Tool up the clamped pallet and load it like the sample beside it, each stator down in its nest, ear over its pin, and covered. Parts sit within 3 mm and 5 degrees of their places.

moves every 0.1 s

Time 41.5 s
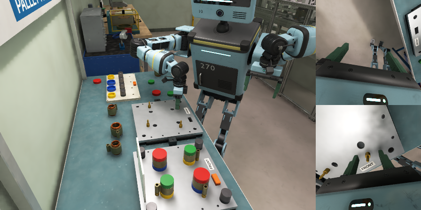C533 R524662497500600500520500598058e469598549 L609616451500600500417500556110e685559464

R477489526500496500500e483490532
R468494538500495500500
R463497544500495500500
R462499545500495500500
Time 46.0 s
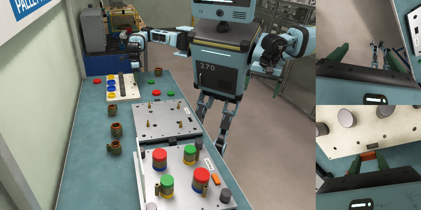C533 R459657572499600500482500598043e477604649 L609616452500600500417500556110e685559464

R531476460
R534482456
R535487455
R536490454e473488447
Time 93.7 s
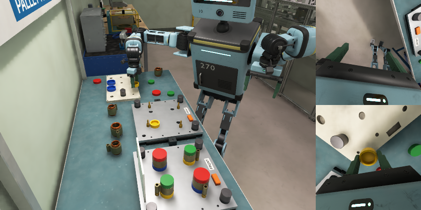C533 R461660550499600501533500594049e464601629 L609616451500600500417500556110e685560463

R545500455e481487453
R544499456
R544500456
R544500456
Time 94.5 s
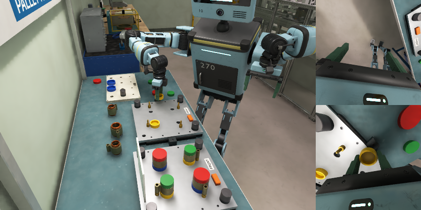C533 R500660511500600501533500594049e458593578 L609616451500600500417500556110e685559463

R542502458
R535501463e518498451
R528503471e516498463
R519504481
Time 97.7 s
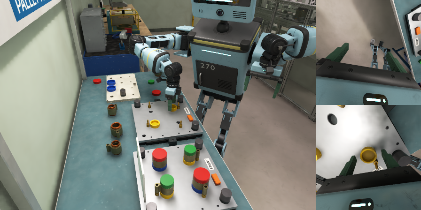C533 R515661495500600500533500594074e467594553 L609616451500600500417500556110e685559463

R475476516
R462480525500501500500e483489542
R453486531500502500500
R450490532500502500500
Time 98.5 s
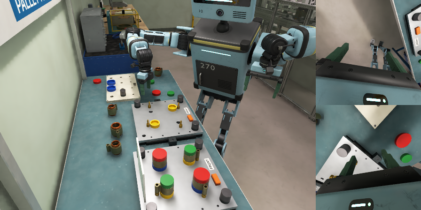C533 R475652521500600500538500593074e456593593 L609616451500600500417500556110e685560463

R449500532500502501500
R450500532
R450501532501502500500
R450500532500502500500
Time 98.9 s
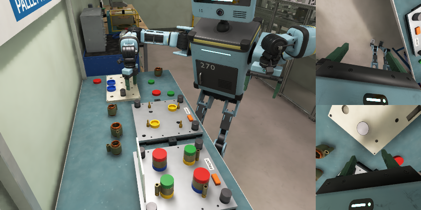C533 R456652533500600500540500592074e458596610 L609616451500600500417500556110e685559463

R450501533500502501500
R450503532500502501500
R450506531
R451509531501502500500
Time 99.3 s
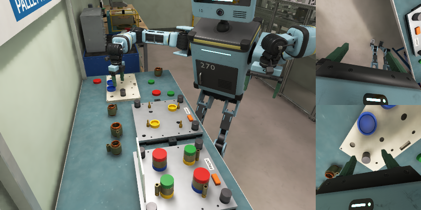C533 R431654550500600500542500591074e461598620 L609616451500600500417500556110e685559463

R457512528
R465514522500502501500
R476515515
R487514508500501501500
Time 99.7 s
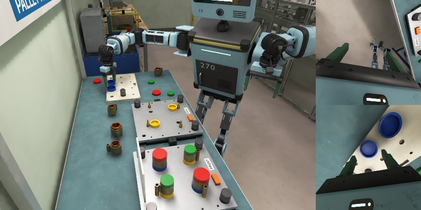C533 R418660558500600500544500590074e461600622 L609616451500600500417500556110e685559463

R494510504
R498504501
hold
hold
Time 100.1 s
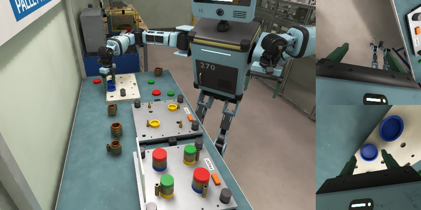C533 R417662559500600500545500589074e461600622 L609616451500600500417500556110e685559463

R502511500
R504521500
R503522500
R501515500
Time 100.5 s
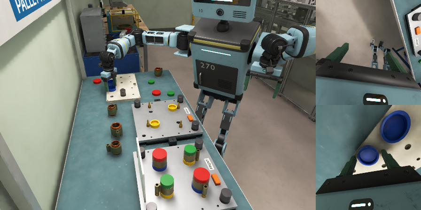C533 R418670559500600500545500589074e461602622 L609616451500600500417500556110e685559463

R500508500
hold
hold
hold
R500500500500500500460
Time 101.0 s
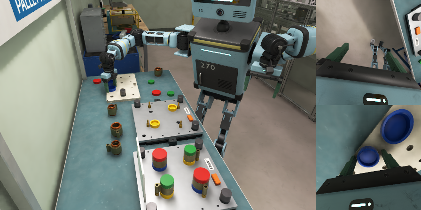C533 R418671559500600500545500589073e461602622 L609616451500600500417500556110e685559463

R500500500500500500460
R500500500500500500460
R501500500500500500490
R500496500500500500490
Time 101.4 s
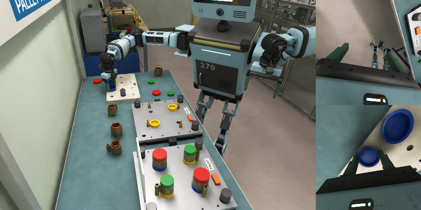C533 R418671559499600500545500589059e461602622 L609616451500600500417500556110e685559463

R500489500500500500490
R503479497
R508472493
R517468484
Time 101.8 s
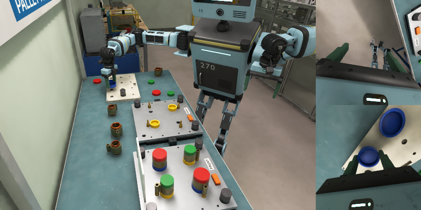C533 R420661557499600500545500589059e461601622 L609616451500600500417500556110e685559463

R530470472
R539475464
R543481461
R545486460e493492475
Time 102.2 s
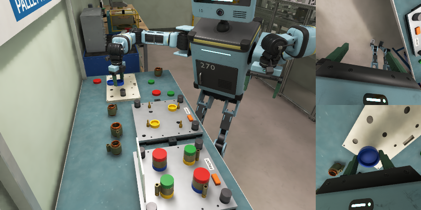C533 R435652543499600500545500589059e459599616 L609616451500600500417500556110e685559463

R544490459
R544493459
R545497459
R546499459
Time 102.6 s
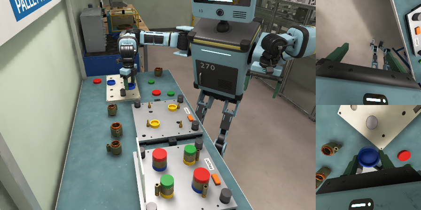C533 R457649523499600500545500589059e457596602 L609616451500600500417500556110e685559463

R546500459e499493456
R545499459
R545499459
R545501459
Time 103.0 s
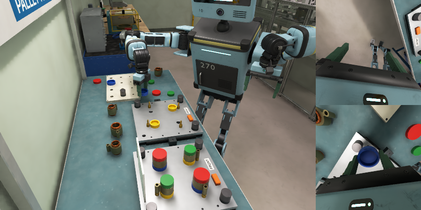C533 R477649505499600501545500589059e457594582 L609616451500600500417500556110e685559463

R545500458e512496448
R545500458e516494448
R545500459
R545501459
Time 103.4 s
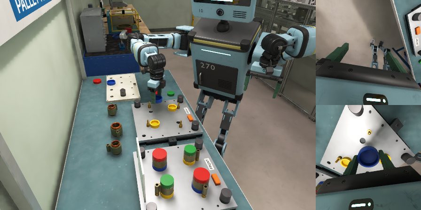C533 R497649486500600501545500589059e464592559 L609616451500600500417500556110e685559463

R545503459
R543507460
R543512460
R538517465
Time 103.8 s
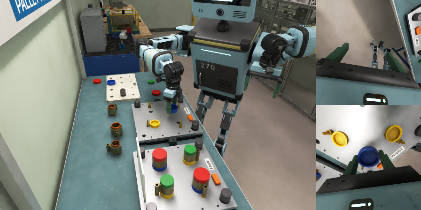C533 R516653469500600501545499589059e477594538 L609616451500600500417500556110e685559463

R527522475
R515522486e514508487
R505518495
R500511499
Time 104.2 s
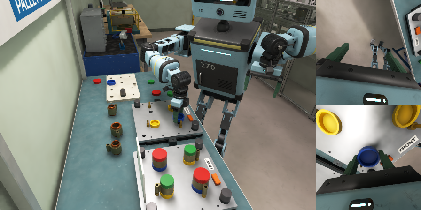C533 R522661463500600500545500589059e485598530 L609616451500600500417500556110e685559463

R499505500
R499501500
hold
hold
R501501501
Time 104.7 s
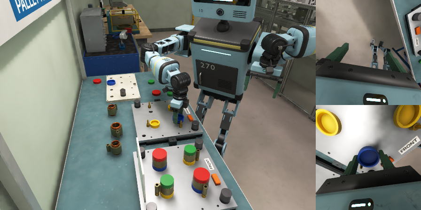C533 R522662463500600500545500589059e485599530 L609616451500600500417500556110e685559463

R501502502
R501503502
R501504501
R500505500
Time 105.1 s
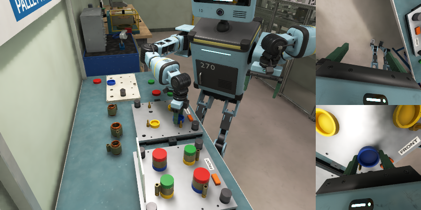C533 R522664464500600500545500589059e484600530 L609616451500600500417500556110e685559463

R500505499
R500505500
R500505500
R500505500
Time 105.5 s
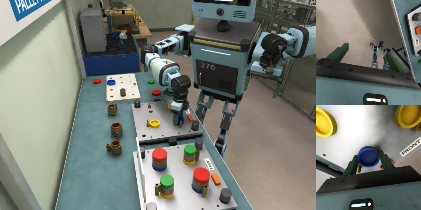C533 R522666464500600500545500589059e485601530 L609616451500600500417500556110e685559463

R500504499
R500503499
hold
hold
R500501500500500500515
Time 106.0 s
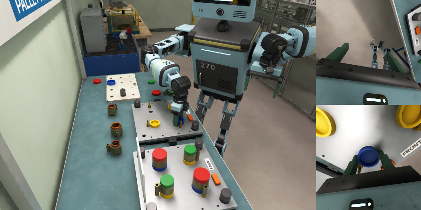C533 R522667464500600500545500589059e485602530 L609616451500600500417500556110e685559463

hold
hold
hold
R500496500
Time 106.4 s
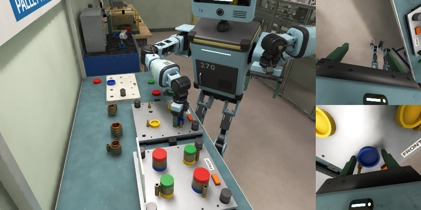C533 R522667464500600500545500589074e485602530 L609616451500600500417500556110e685559463

R500489500
R496482504
R489477511
R479476522
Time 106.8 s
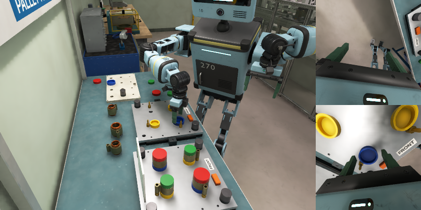C533 R520660466500600500545500589074e482598533 L609616451500600500417500556110e685559463

R468479534
R462485542
R459490545
R459494545
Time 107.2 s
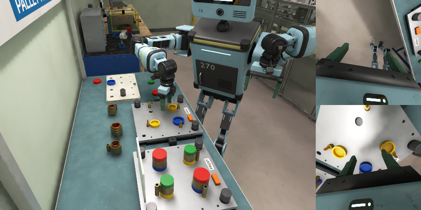C533 R507653480500600500545500589074e468594551 L609616451500600500417500556110e685559463

R460498545e474497554
R459499545e479498554
R459500545e483501555
R459500544e487503556
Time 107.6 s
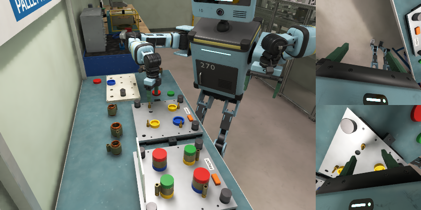C533 R487652502500600500545501589074e458594574 L609616451500600500417500556110e685559463

R459501545e491504556
R459500545e496503554
R459500544
R459500544
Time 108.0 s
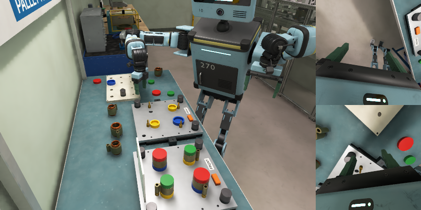C533 R469652522500600500545500590074e456596598 L609616451500600500417500556110e685559463

R459501545
R459500544500501500500
R459500544
R459500544
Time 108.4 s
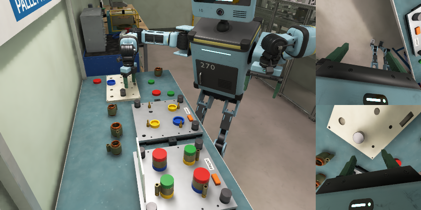C533 R451652542500600500545500589074e460599619 L609616451500600500417500556110e685559463

R459500544
R458501544
R458503545
R460506544
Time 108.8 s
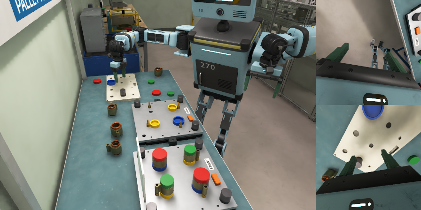C533 R435653559500600500545500589074e465600632 L609616451500600500417500556110e685559463

R460509542
R464512538
R472515530
R481516521
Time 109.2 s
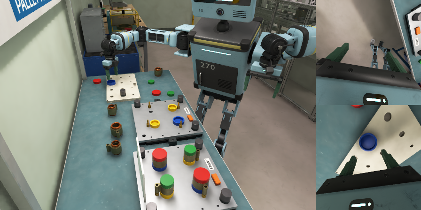C533 R417658578500600500545500589074e468601636 L609616451500600500417500556110e685559463

R489514511
R495510505
hold
hold
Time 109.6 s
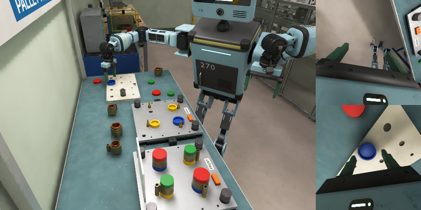C533 R414662582500600500545500589074e468601637 L609616451500600500417500556110e685559463

hold
R499510499
R498520498
R498521498
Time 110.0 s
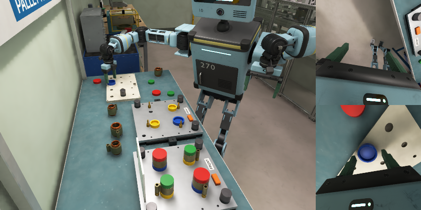C533 R414667581500600500545500589074e468601636 L609616451500600500417500556110e685559463

R499515499
R501508500
hold
hold
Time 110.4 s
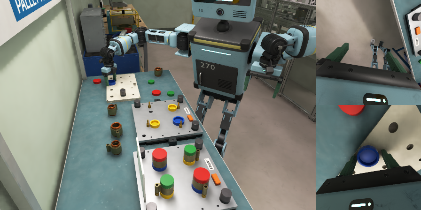C533 R414671581500600500545500589074e467602635 L609616451500600500417500556110e685559463

hold
R499500500500500500460
R500500500500500500460
R500500500500499500460
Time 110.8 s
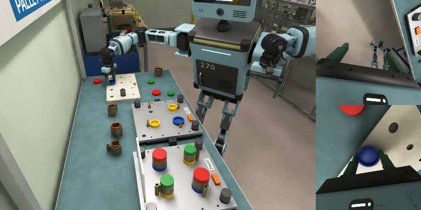C533 R414671581500600500545500589059e467602635 L609616451500600500417500556110e685559463

R500500501500500500490
R500499500500500500490
R500493500500500500490
R501485499
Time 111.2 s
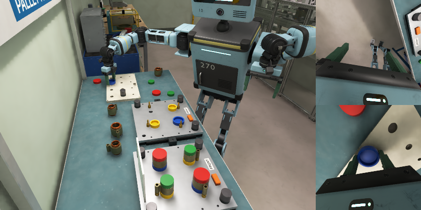C533 R414670581500600500545500589059e467602635 L609616451500600500417500556110e685559463

R504475495
R509467489
R518465476
R528468464
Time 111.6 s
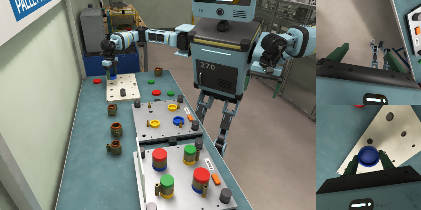C533 R420655574499600500545501589059e467601635 L609616451500600500417500556110e685559463

R534474456
R536480454
R537486454
R538489453
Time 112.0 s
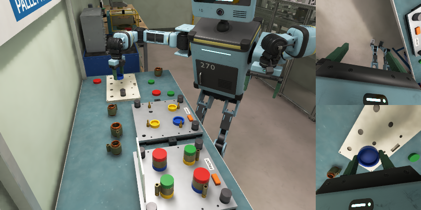C533 R435647553499600500545500589059e463600627 L609616451500600500417500556110e685559463

R538492452e487495466
R538494452e488493463
R538496452
R538499453
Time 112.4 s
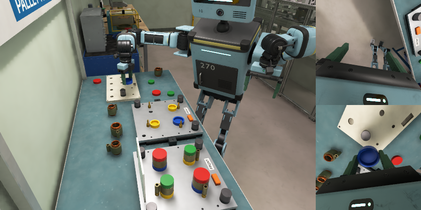C533 R452645532499600500545500589059e458598611 L609616451500600500417500556110e685559463

R538499452
R538500452
R538500452
R538500452e503497449
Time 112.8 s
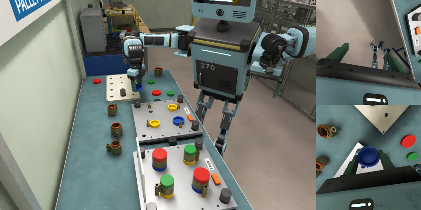C533 R469645511500600500545500589059e456598589 L609616451500600500417500556110e685559463

R538501452e507495448
R537502453e511497447
R533511458e512503454
R527521467e512508463
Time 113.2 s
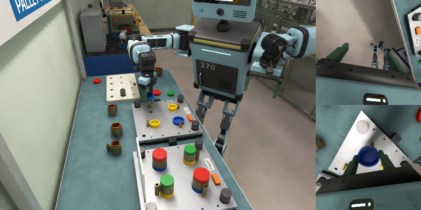C533 R483647493500600500545500589059e460597567 L609616451500600500417500556110e685559463

R515529482
R505532494
R499528500
R499519501
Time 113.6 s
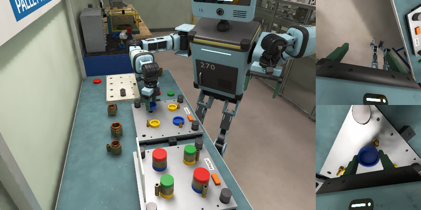C533 R487660489500600500545500589059e462603562 L609616451500600500417500556110e685559463

R500508501
R500502501
hold
hold
R499501499
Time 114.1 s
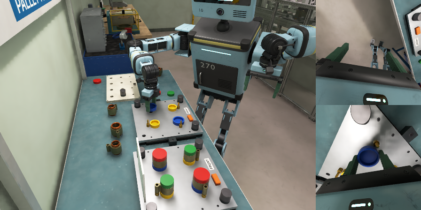C533 R486662489500600500545500589059e462604562 L609616451500600500417500556110e685559463

R498502499
R498503499
R498504500
R499505500
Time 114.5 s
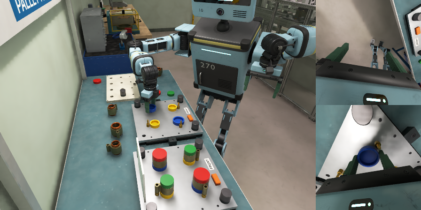C533 R486663488500600500545500589059e462604562 L609616451500600500417500556110e685559463

R500505500
R501505500
R501505500
R500504500
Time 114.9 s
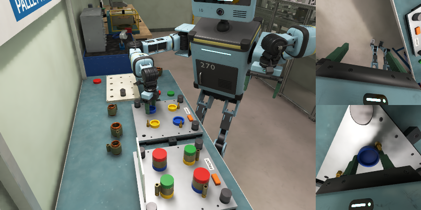C533 R486666488500600500545500589059e462605562 L609616451500600500417500556110e685559463

R500504500
R500504500
hold
hold
R500500500500500500514
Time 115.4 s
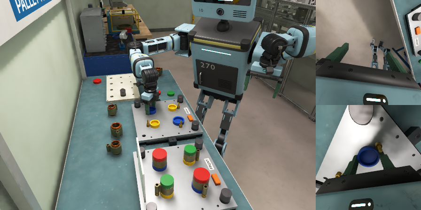C533 R486667488500600500545500589059e463606562 L609616451500600500417500556110e685559463

R500500500500500500513
hold
hold
R500499500
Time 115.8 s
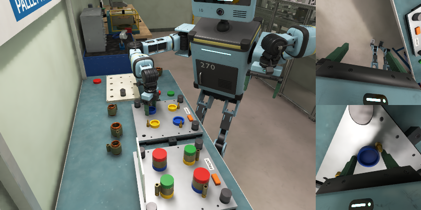C533 R486667488500600500545500589072e463606562 L609616451500600500417500556110e685559463

R500494500
R500486500
R500475500
R497468503500499500500
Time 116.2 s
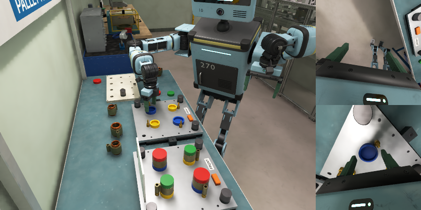C533 R486661488500600500545500589072e462603562 L609616451500600500417500556110e685559463

R485470516500496500500
R472477530500492500500
R464486539500488500500e488492543
R462494542501485500500e490495546
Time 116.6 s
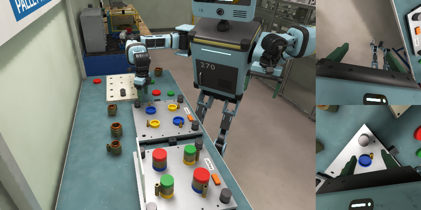C533 R473650502500600499532501595072e458599575 L609616451500600500417500556110e685559463

R461498542501483500500e493499546
R461500542500483499500e496501546
R461501543500483499500
R462504543500483500500
